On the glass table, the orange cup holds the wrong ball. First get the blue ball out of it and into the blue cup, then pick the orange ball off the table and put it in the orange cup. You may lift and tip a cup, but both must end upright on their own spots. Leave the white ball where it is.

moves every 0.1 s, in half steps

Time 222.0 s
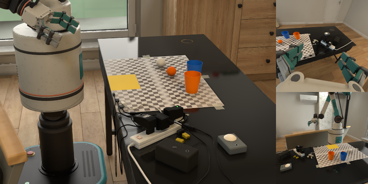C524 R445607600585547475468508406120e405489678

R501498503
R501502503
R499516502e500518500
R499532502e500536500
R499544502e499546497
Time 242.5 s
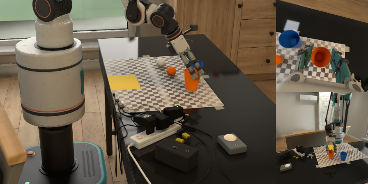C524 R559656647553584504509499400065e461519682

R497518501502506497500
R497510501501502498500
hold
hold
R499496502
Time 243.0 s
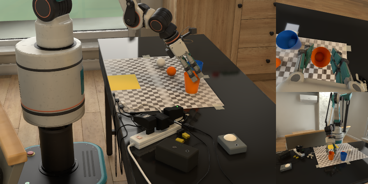C524 R559658647555583504506500400065e463521681

R499496502500500500500
hold
hold
R497498501500500500527
hold
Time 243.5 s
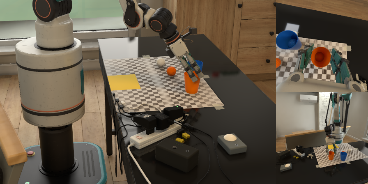C524 R559659647555583504506500400069e463521681

hold
hold
R499494502
R498484503
R497468505500498500500
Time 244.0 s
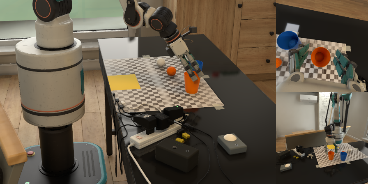C524 R559657647555583504506500400092e462520681

R488458514500490500500
R479458524497478501500
R469472539497470501500
R460492553500464500496
R458504556502462501500
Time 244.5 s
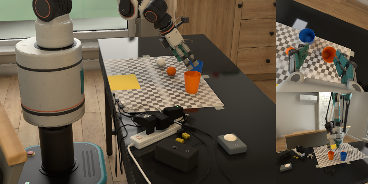C524 R551650657552584517532499405092e454515685

R458508556501462503490
R458512556499462502500
R455512556499462502494
R456512555501462503500
R459512554501464503500
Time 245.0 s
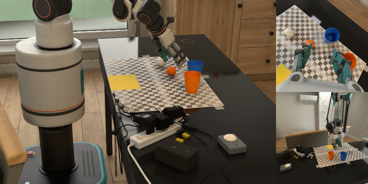C524 R539654672541585533563499422076e453514686

R463510548499468502500
R467508538501474503500
R477504528501480503500
R485502519499486502500
R489500512500492500500
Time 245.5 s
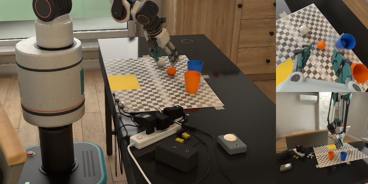C524 R533656680533586539577499436076e454514687

hold
hold
R500498500
hold
hold
R503508507
